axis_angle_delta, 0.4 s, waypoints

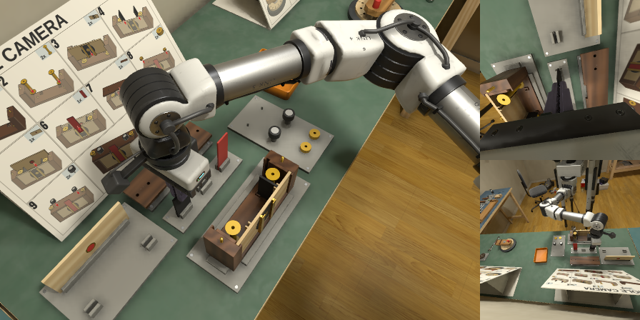R 673 328 77, 0 0 -100, 94 34 0, 3. Camera 381 416 636, 43 -31 -85, -58 -81 1

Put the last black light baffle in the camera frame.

position: -0.8 -0.4 9.1; rotation: 0.01 0.00 -1.00 24.9; gripper: 0.0
